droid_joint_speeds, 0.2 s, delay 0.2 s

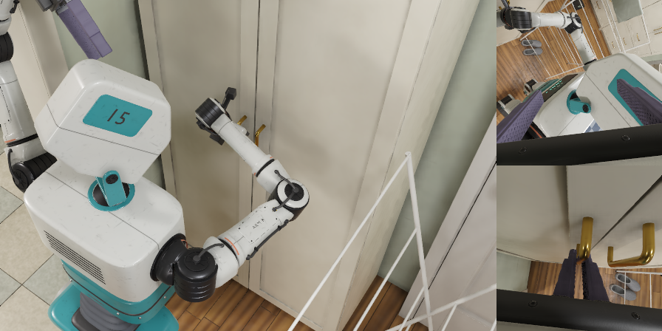R joints 82 12 -73 95 -126 100 76, 544 -8 1027, 47 -2 -88, -4 -100 0, 11. L joints 158 36 -86 62 -13 110 -124, 216 120 1536, -8 -69 -72, -31 -67 67, 128. Torso joints 392. Camera -416 -673 2370, 53 34 -78, 57 -82 2

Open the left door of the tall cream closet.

[0.09, 0.12, -0.17, 0.57, 0.21, -0.06, 0.17, 1.00, -0.01, 0.01, 0.00, 0.03, 0.00, -0.01, -0.01, 0.00, 0.005]
